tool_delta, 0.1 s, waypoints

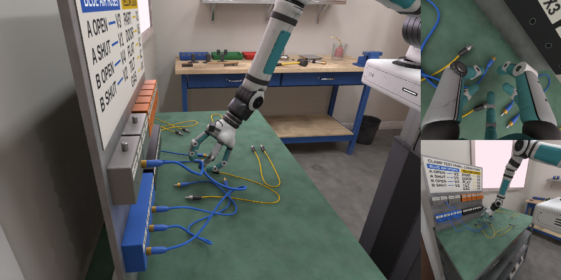R -25 445 740, -59 78 -23, -12 20 97, 50, tips 0 -33 146, 31 -10 146, 19 27 147, -19 27 147, -32 -10 147. Base. Camera 520, 0 45 90, 100 -1 0

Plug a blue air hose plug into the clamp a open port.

R504498498513501486500t500500500i500500500m500500500r500500500l500500500 B500500500
